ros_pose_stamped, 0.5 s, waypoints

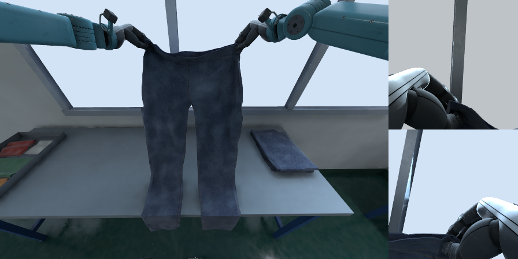R 700 -166 646, 46 53 -72, 88 -12 47, 0, tips 15 43 122, 21 57 125, 4 55 124. L 700 170 648, 43 -72 -55, -89 -22 -41, 0, tips 15 -42 122, 20 -55 125, 4 -55 125. Base. Head 0 40. Camera 113 0 726, 77 0 -64, 0 -100 0
right_pose: {position: {x: 0.7003, y: -0.1657, z: 0.6455}, orientation: {x: -0.648, y: -0.662, z: -0.375, w: 0.024}}
right_gripper: {position: 0.0000}
right_thumb: {thumb_x: 0.0149, thumb_y: 0.0427, thumb_z: 0.1219}
right_index: {index_x: 0.0205, index_y: 0.0571, index_z: 0.1251}
right_middle: {middle_x: 0.0035, middle_y: 0.0554, middle_z: 0.1239}
left_pose: {position: {x: 0.7004, y: 0.1698, z: 0.6476}, orientation: {x: 0.632, y: -0.613, z: 0.458, w: 0.123}}
left_gripper: {position: 0.0000}
left_thumb: {thumb_x: 0.0149, thumb_y: -0.0420, thumb_z: 0.1224}
left_index: {index_x: 0.0199, index_y: -0.0554, index_z: 0.1248}
left_middle: {middle_x: 0.0037, middle_y: -0.0548, middle_z: 0.1247}
base: {forward: 0.0000, left: 0.0000, turn_left: 0.000}
head: {pan: 0.000, tilt: 0.699}

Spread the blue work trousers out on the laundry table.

right_pose: {position: {x: 0.6993, y: -0.1659, z: 0.6458}, orientation: {x: -0.648, y: -0.661, z: -0.377, w: 0.024}}
right_thumb: {thumb_x: 0.0181, thumb_y: 0.0636, thumb_z: 0.1120}
right_index: {index_x: 0.0196, index_y: 0.0399, index_z: 0.1176}
right_middle: {middle_x: 0.0047, middle_y: 0.0491, middle_z: 0.1208}
left_pose: {position: {x: 0.7004, y: 0.1699, z: 0.6473}, orientation: {x: 0.632, y: -0.613, z: 0.458, w: 0.122}}
left_thumb: {thumb_x: 0.0181, thumb_y: -0.0649, thumb_z: 0.1114}
left_index: {index_x: 0.0197, index_y: -0.0382, index_z: 0.1169}
left_middle: {middle_x: 0.0047, middle_y: -0.0475, middle_z: 0.1212}
base: {forward: -0.0001, left: 0.0000, turn_left: 0.000}
